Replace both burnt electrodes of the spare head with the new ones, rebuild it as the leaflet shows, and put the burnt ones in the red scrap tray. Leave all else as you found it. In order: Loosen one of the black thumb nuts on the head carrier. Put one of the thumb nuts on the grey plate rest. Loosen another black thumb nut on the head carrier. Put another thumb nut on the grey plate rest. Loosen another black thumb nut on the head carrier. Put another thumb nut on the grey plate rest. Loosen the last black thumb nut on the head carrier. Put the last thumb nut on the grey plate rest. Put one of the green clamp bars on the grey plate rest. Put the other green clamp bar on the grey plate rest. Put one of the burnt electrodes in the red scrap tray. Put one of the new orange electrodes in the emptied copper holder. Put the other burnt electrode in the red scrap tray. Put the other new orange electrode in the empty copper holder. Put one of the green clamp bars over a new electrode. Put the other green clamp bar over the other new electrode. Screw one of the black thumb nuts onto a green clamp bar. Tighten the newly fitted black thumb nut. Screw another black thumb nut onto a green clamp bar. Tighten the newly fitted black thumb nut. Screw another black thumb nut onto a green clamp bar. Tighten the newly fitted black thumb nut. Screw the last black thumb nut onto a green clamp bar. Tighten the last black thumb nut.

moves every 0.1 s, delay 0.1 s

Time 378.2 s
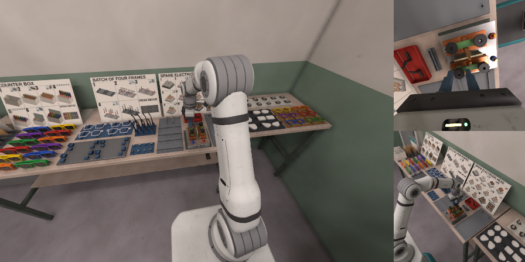C545 R493635399499600499508499400030e517532320

R500500500501444500500
R500500500500445500500
R501499500500445500500
R500500500500444500500
R500500499500448501490
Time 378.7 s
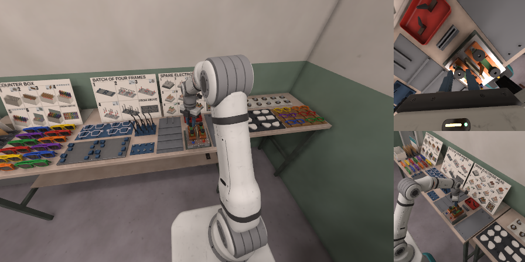C545 R493635398500600499584500446030e517532320

R500500499500467501500
R500499500
hold
R500499500500504500500
R500499500500523500500
